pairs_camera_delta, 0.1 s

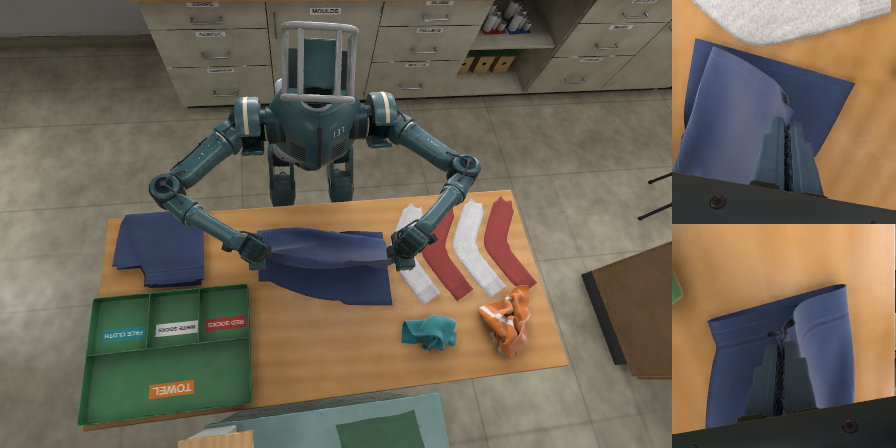R -255 97 1232, -11 12 99, -9 -99 11, 4. L 189 112 1184, -9 33 94, 11 94 -32, 3. Base. Camera 1323, 8 -38 -92

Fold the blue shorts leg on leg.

R: position x=-1 y=-18 z=-8 rotation rx=-3.5 ry=+0.4 rz=-0.5 grip=-4 | L: position x=-1 y=-34 z=-14 rotation rx=-1.0 ry=+0.5 rz=-0.3 grip=+3 | base forward=+0 left=+0 turn_left=+0.0
